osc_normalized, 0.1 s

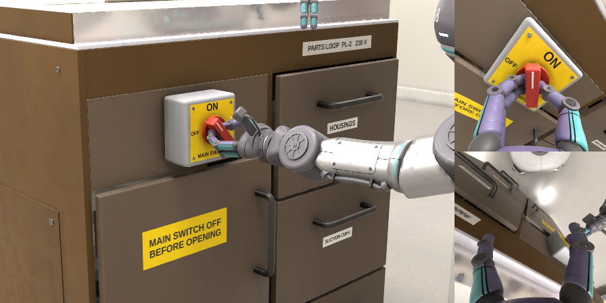R 313 -89 867, 0 0 -100, 0 100 0, 83, tips 0 -50 96, 8 49 97, -8 49 97. L 445 53 714, 71 -70 -1, -56 -57 60, 8, tips 0 12 95, 8 -8 96, -8 -7 96. Camera 403 1077 951, 3 -97 -25, -100 -3 0

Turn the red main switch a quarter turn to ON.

[0.000, 0.000, 0.000, 0.000, 0.000, 0.000, -1.00, 0.000, 0.000, 0.000, 0.000, 0.000, 0.000, 0.000, 0.000, 0.000, 0.000, 0.000, 0.000, 0.058, -0.058, 0.002, 1.00, 0.000, 0.000, 0.000, 0.000, 0.000, 0.000, 0.000, 0.000, 0.000]
